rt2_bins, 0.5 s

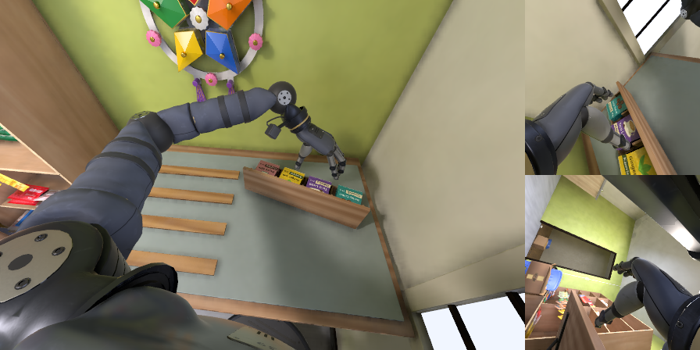R -10 203 -26, 7 100 -1, -94 7 33, 96, tips 15 -12 123, 21 106 124, 4 106 125, -13 107 122, -28 104 102. L 526 58 199, 1 -13 -99, -1 99 -13, 96, tips 15 9 124, 21 -102 125, 4 -103 125, -12 -103 122, -28 -102 103. Base. Head 26 49. Camera 120 34 603, 60 29 -75, 44 -90 0

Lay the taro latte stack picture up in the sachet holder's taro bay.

0 128 128 128 128 128 128 0 128 128 128 128 128 128 128 128 128 128 128 128 128 128 128 127 129 129 128 128 128 0 128 128 128 128 128 128 128 128 128 128 128 128 128 128 128 128 128 128 128 128
